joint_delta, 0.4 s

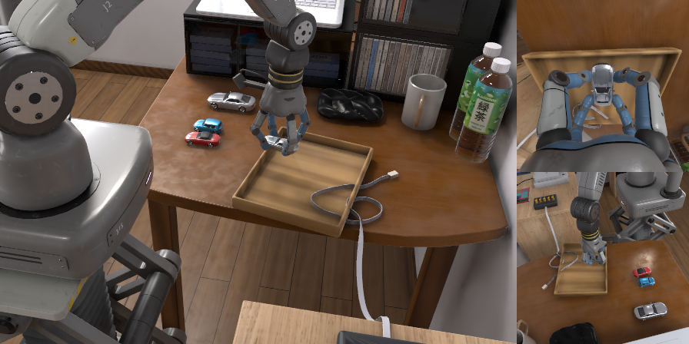R joints -48 49 90 0 41 17, 308 321 792, -1 -1 -100, 86 51 -1, 42, tips 0 -28 122, 26 0 122, 0 27 122, -28 0 122. Torso joints 180. Camera 389 -525 1366, -11 79 -61, 99 17 4

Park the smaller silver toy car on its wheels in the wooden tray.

R525626313498556477485t500506498i492500498m499490497r511500496
